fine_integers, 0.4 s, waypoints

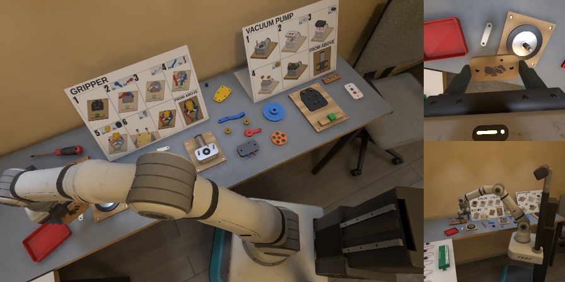R 655 17 921, 0 0 -100, -63 -78 0, 81. Base. Camera 196 114 1651, 10 -46 -88, -99 -14 -3
65478,1686,92147,29596,-10454,-38,8130,0,0,0

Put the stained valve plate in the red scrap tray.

75175,9304,91005,29916,-9676,19,7242,-22,-1,1
